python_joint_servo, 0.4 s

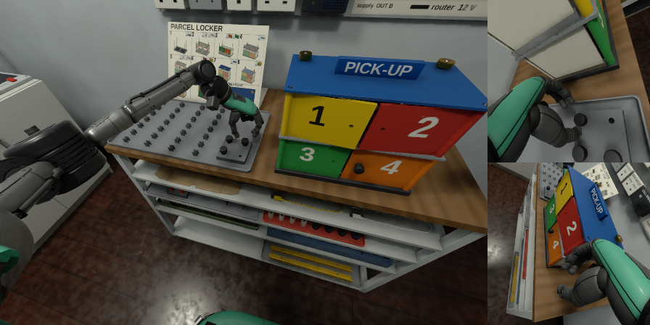R joints 133 85 -106 92 123 -84 -49, 452 -400 283, 0 1 -100, 50 87 1, 25, tips 15 27 125, 24 67 126, 6 67 125, -10 41 66, -21 39 60. L joints 73 37 -61 68 91 -66 -44, 620 163 68, 0 1 -100, -43 90 1, 38, tips 15 -20 125, 24 -73 125, 6 -73 125, -10 -40 66, -22 -39 59. Torso joints 230. Base. Head 15 40. Camera 142 22 480, 64 20 -74, 26 -96 -4
right.servo_j([2.325, 1.481, -1.857, 1.607, 2.142, -1.472, -0.858])
right.gripper.move(0.025)
right.move_thumb(0.015, 0.027, 0.125)
right.move_index(0.024, 0.067, 0.126)
right.move_middle(0.006, 0.067, 0.125)
right.move_ring(-0.010, 0.041, 0.066)
right.move_little(-0.021, 0.039, 0.060)
left.servo_j([1.270, 0.649, -1.069, 1.188, 1.596, -1.152, -0.774])
left.gripper.move(0.038)
left.move_thumb(0.015, -0.020, 0.125)
left.move_index(0.024, -0.073, 0.125)
left.move_middle(0.006, -0.073, 0.125)
left.move_ring(-0.010, -0.040, 0.066)
left.move_little(-0.022, -0.039, 0.059)
torso.move(0.230)
base.move(0.000, 0.000, 0.000)
head.move(0.269, 0.698)

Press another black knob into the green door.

right.servo_j([2.326, 1.481, -1.855, 1.607, 2.142, -1.474, -0.857])
right.move_thumb(0.015, 0.028, 0.124)
right.move_middle(0.006, 0.067, 0.126)
left.servo_j([1.258, 0.655, -1.094, 1.182, 1.608, -1.120, -0.792])
left.move_middle(0.006, -0.074, 0.125)
left.move_little(-0.021, -0.039, 0.059)
